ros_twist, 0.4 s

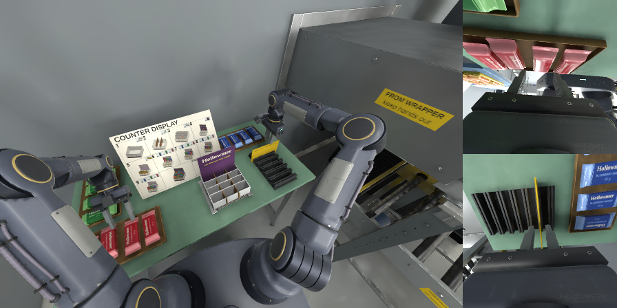R 543 -360 997, 0 0 -100, 98 20 0, 22. L 345 317 933, -69 -13 -71, 18 -98 0, 57. Base. Camera 49 -22 1533, 63 -18 -75, -27 -96 0

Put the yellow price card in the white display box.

right_twist: {linear: {x: 0.002, y: -0.005, z: -0.002}, angular: {x: 0.00, y: 0.00, z: 0.00}}
right_gripper: {position: 0.022}
left_twist: {linear: {x: 0.000, y: 0.000, z: 0.000}, angular: {x: 0.00, y: 0.00, z: 0.00}}
left_gripper: {position: 0.057}
cmd_vel: {linear: {x: 0.000, y: 0.000}, angular: {z: 0.000}}
